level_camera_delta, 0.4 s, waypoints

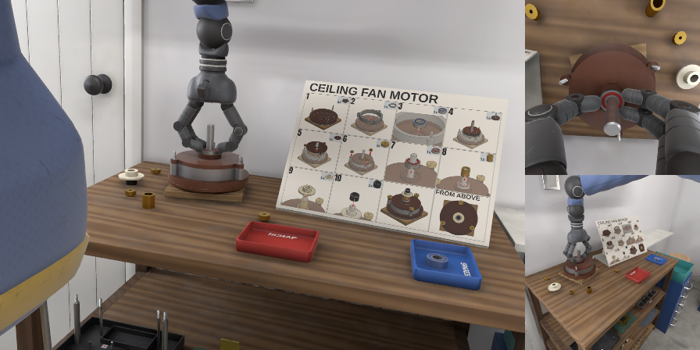R -104 255 1121, 0 100 0, -97 0 24, 29, tips 0 -29 159, 15 23 161, -15 23 161. Base. Camera 350, 2 26 96, 100 -7 0

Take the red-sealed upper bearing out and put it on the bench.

R500497500500500500485t500507496i500492497m500491496 B500500500
